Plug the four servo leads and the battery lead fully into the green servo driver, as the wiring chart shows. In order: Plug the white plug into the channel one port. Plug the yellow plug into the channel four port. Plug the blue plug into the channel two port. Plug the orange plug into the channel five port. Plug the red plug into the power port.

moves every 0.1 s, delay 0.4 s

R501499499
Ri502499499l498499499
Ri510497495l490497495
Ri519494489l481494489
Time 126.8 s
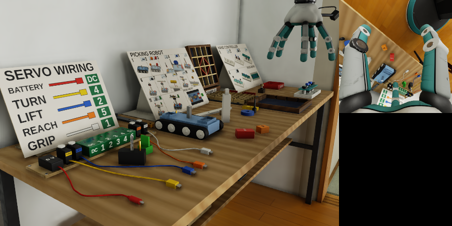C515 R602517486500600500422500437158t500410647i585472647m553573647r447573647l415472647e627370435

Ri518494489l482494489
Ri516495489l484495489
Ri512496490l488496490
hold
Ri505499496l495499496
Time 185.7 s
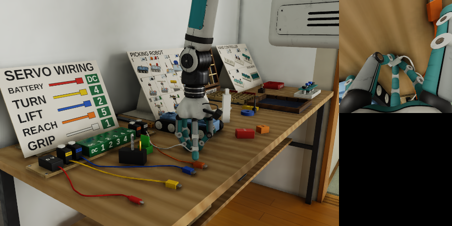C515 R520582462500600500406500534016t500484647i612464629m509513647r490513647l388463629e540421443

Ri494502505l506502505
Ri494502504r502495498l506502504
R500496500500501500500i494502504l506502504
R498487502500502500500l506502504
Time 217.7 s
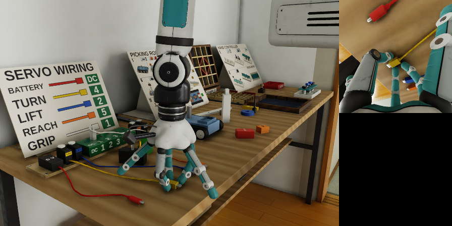C515 R503582406500600500546500589029t500478647i613463629m513519647r487519647l388464629e521419403

hold
Rt500505500m497496500
Rt500504500m497496500r503496500
Rt500504500
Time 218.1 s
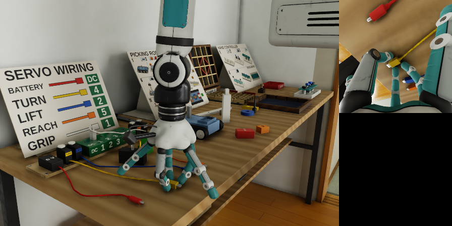C515 R503582406500600500546500589029t500477646i613463629m513518646r487518646l388464629e521419403

Rt500504500m497496500r503496500
Rt500499500m500501500r501498500
Rt500503498m498498498r501498498l501500501
Rt500505497i496501503m497496497r503496497l506501505
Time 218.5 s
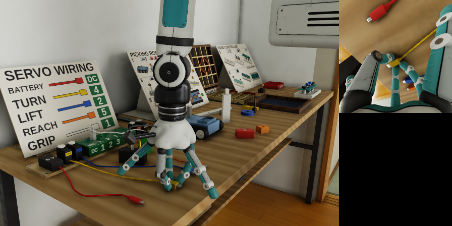C515 R503582406500600500546500589019t500483646i613463629m510514646r490514646l388464629e521419403

Ri494502505r502497498
Ri494502505m499496499l506502505
Ri494502505l506502505
Ri494502505l506502505
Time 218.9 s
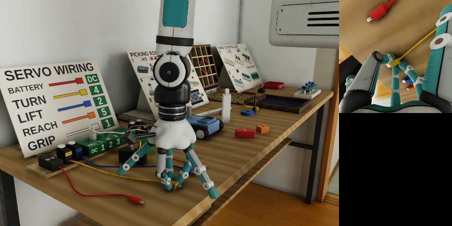C515 R503582406500600500546500589016t500483646i613464629m509513646r491513646l388464630e521419403

Ri494502505l506502505
R501500500i494502504l505502503
R499492501l502501501
R496484503
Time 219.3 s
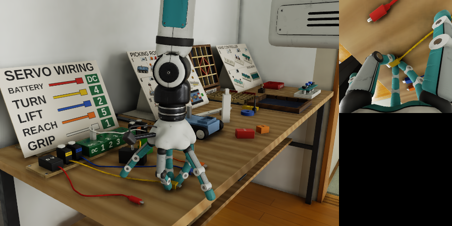C515 R503582406500600500546500589015t500484646i606466635m508512646r491513646l395466636e521419403

R489479506502502499500i496501502r501496498l503501502
R480479510503504498500i496501502l504501503
R469480515504506497500i495501502
R461481519505507497500
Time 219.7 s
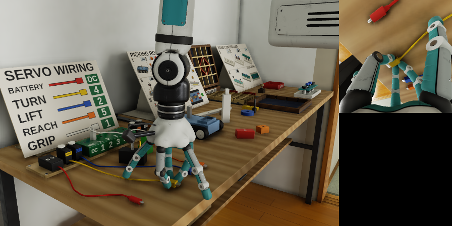C515 R502580406500600500546500589015t500484646i599468640m509512646r491513646l401468640e522418403

R455484522506508497500l499500499
R452488523507509496500
R451493524507509495500
R450495524507509495500m500496498r500496499l501500500
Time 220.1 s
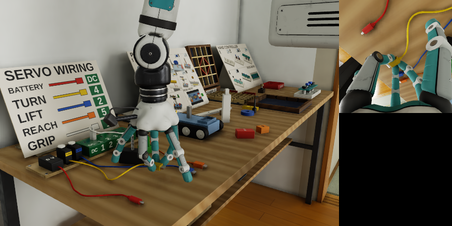C515 R492572411503600504552495585015t500484646i594469642m509512646r491512646l403469642e524413403

R450497524506509496500
R451498524506509496500l503501501
R456500522506508496500t500505497l503501501
R462501518505507497500
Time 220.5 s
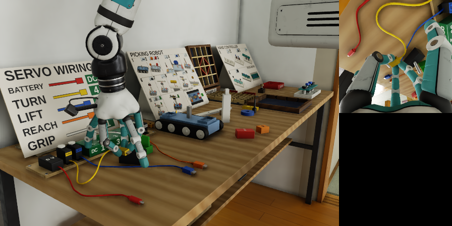C515 R471568422511599513562483577015t500484646i593469643m509512646r491512646l403468641e521419403

R471501514504505498500
R479501510503504499500
R489500505
hold
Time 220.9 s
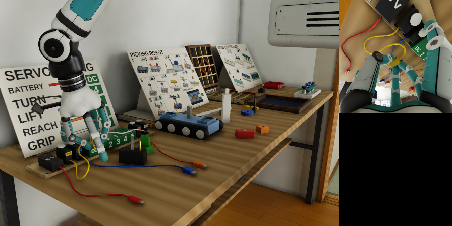C515 R452568432520596519569472567015t500484646i593469643m509512646r491512646l406469642e515437405

hold
hold
hold
R501502500
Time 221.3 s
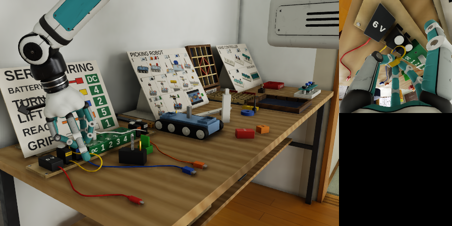C515 R444568436523595520572469562015t500484646i593469643m509512646r491512646l407470643e512451406

R502505500500499500500
R502506500
R501505500
R502505500
R503505500
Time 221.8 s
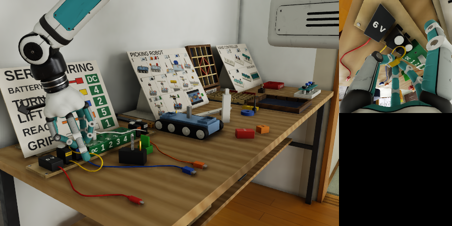C515 R444568436523595521572469562015t500484646i593469643m509512646r491512646l407470643e512451406

R503504500
R503503501
R502503501
R502502501
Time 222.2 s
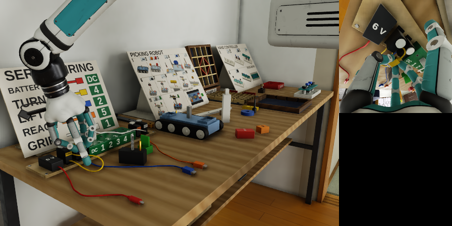C515 R444571436523595521571469563015t500484646i593469643m509512646r491512646l407470643e512454406

R502502501m501497499r500496498
R502502501
R501502501
R501501501
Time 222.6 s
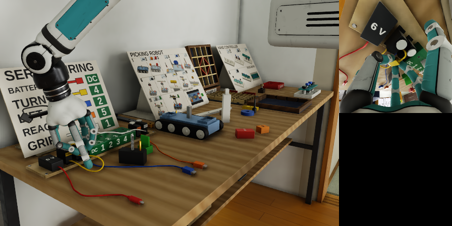C515 R444574436523595521571469563015t500484646i593469643m509512646r491512646l407470643e512455406

hold
hold
hold
R503497498
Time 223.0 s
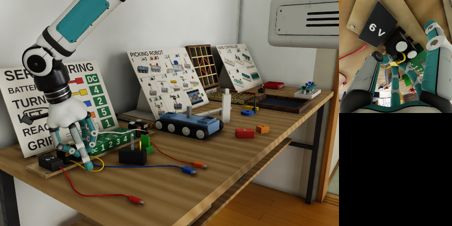C515 R445575436523595521571469563015t500484646i593469643m509512646r490511646l407470643e512456407

R505494496m499497499r502497498
R505489496
R503483498500499500500
R501478498499495500500
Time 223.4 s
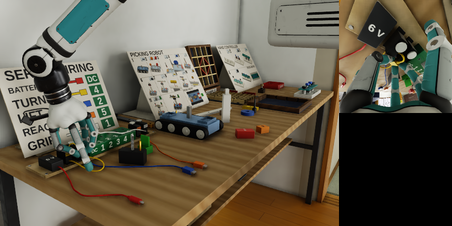C515 R444575437523595521571469563014t500484646i593469643m509512646r490511646l407470643e512457407

R498477497498488501500
R494484495496475503500
R491493493495463504500
R489498493493457503500
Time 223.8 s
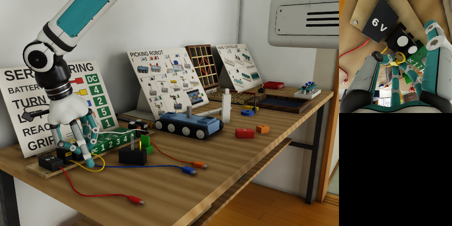C515 R446571435523595521571469563015t500484646i593469643m510512646r491512646l407470643e512451406

R489499493492456502500
R489499494492458501500
R489498494492459501500
R488498493492459501500
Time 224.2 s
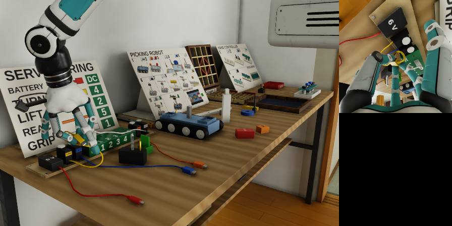C515 R443565433512597522546475585015t500484646i593469643m510512646r491512646l407470643e514441405

R489499493493459500500
R489500494493461499500
R490500495494464498500t500505498m497497498r502497499
R492499496495470497500
